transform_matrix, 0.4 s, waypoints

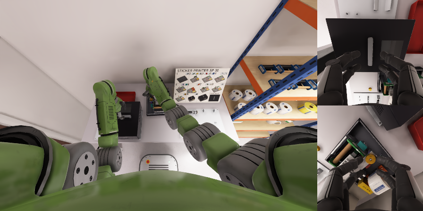R 583 49 118, 1 0 -100, 61 79 0, 31, tips 18 -23 146, 18 24 147, -18 23 147, -18 -24 146. L 413 254 183, 0 0 -100, 100 0 0, 46, tips 18 31 147, 18 -31 146, -18 -31 147, -18 31 146. Base. Head 0 60. Camera 100 1 827, 50 0 -87, 0 -100 0
right matrix: -0.789 0.615 0.009 0.583 0.615 0.789 -0.001 0.049 -0.008 0.005 -1.000 0.118; gripper: 0.031; thumb: 0.018 -0.023 0.146; index: 0.018 0.024 0.147; middle: -0.018 0.023 0.147; ring: -0.018 -0.024 0.146
left matrix: -0.003 1.000 -0.001 0.413 1.000 0.003 -0.002 0.254 -0.002 -0.001 -1.000 0.183; gripper: 0.046; thumb: 0.018 0.031 0.147; index: 0.018 -0.031 0.146; middle: -0.018 -0.031 0.147; ring: -0.018 0.031 0.146
base: 0.000 0.000 0.000
head: 0.002 1.048

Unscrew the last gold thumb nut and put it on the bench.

right matrix: -0.789 0.614 -0.005 0.583 0.614 0.789 0.006 0.051 0.008 0.002 -1.000 0.113; thumb: 0.019 -0.024 0.146; middle: -0.018 0.023 0.146; ring: -0.018 -0.023 0.146
left matrix: -0.003 1.000 0.000 0.413 1.000 0.003 0.000 0.255 0.000 0.000 -1.000 0.183; gripper: 0.047; index: 0.018 -0.032 0.146; middle: -0.018 -0.032 0.146
